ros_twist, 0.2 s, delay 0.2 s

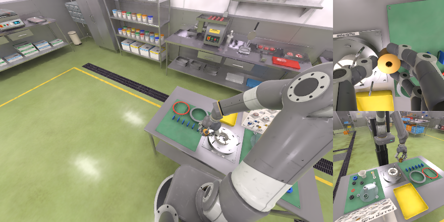R 472 74 160, 0 0 -100, 25 97 0, 42, tips 0 -32 175, 30 5 177, 0 33 178, -30 14 178. Base. Camera 8 188 910, 55 25 -80, 41 -91 0

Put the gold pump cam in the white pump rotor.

twist: {linear: {x: 0.074, y: -0.185, z: -0.001}, angular: {x: -0.03, y: -0.01, z: -0.11}}
gripper: {position: 0.027}
thumb: {thumb_x: 0.000, thumb_y: 0.000, thumb_z: 0.000}
index: {index_x: 0.000, index_y: 0.000, index_z: 0.000}
middle: {middle_x: 0.000, middle_y: 0.000, middle_z: 0.000}
ring: {ring_x: 0.000, ring_y: 0.000, ring_z: 0.000}
cmd_vel: {linear: {x: 0.000, y: 0.000}, angular: {z: 0.00}}
